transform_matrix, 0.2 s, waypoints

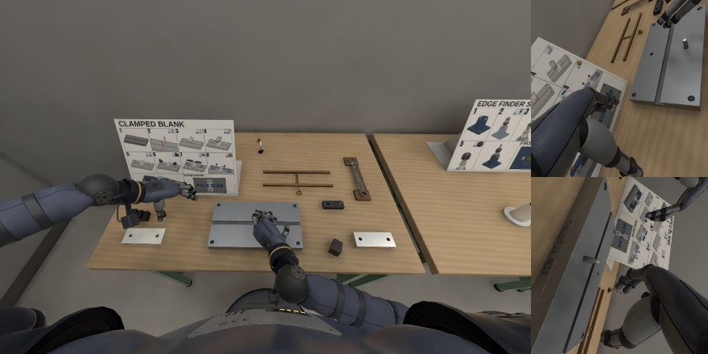R 370 -31 107, 75 -36 -55, 46 88 5, 67, tips 15 4 124, 24 86 125, 6 87 125, -10 40 66, -21 39 60. L 415 277 132, 0 0 -100, -65 76 0, 96, tips 15 12 123, 21 -106 124, 4 -106 125, -13 -107 122, -28 -104 102. Base. Camera 123 0 683, 59 -1 -80, -1 -100 0
right matrix: -0.471 0.463 0.751 0.370 0.294 0.885 -0.362 -0.031 -0.832 0.050 -0.553 0.107; gripper: 0.067; thumb: 0.015 0.004 0.124; index: 0.024 0.086 0.125; middle: 0.006 0.087 0.125; ring: -0.010 0.040 0.066; little: -0.021 0.039 0.060
left matrix: -0.756 -0.655 0.004 0.415 -0.654 0.756 0.004 0.277 -0.006 0.001 -1.000 0.132; gripper: 0.096; thumb: 0.015 0.012 0.123; index: 0.021 -0.106 0.124; middle: 0.004 -0.106 0.125; ring: -0.013 -0.107 0.122; little: -0.028 -0.104 0.102
base: 0.000 0.000 0.000

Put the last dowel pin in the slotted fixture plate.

right matrix: -0.514 0.630 0.582 0.389 0.457 0.775 -0.436 -0.078 -0.726 0.042 -0.686 0.105; gripper: 0.045; thumb: 0.015 0.017 0.124; index: 0.024 0.074 0.125; middle: 0.006 0.075 0.125; ring: -0.010 0.041 0.065
left matrix: -0.589 -0.808 0.002 0.394 -0.808 0.589 0.005 0.327 -0.005 0.001 -1.000 0.151
